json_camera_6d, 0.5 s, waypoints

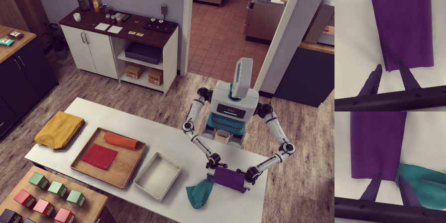R 326 496 1778, 0 67 75, -37 69 -62, 48. L 565 572 1722, -1 66 75, 37 -70 62, 48. Base. Camera 1721, -1 -64 -77
{"right": {"position": [0.326, 0.496, 1.778], "rotation": [0.930, 0.276, -0.243, -0.368, 0.692, -0.621], "gripper": 0.048}, "left": {"position": [0.565, 0.572, 1.722], "rotation": [-0.930, -0.279, 0.239, 0.367, -0.697, 0.616], "gripper": 0.048}, "base": [0.000, 0.000, 0.000]}

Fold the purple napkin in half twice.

{"right": {"position": [0.315, 0.515, 1.761], "rotation": [0.930, 0.276, -0.243, -0.367, 0.693, -0.620], "gripper": 0.048}, "left": {"position": [0.558, 0.591, 1.707], "rotation": [-0.930, -0.279, 0.240, 0.368, -0.697, 0.616], "gripper": 0.048}, "base": [0.000, 0.000, 0.000]}
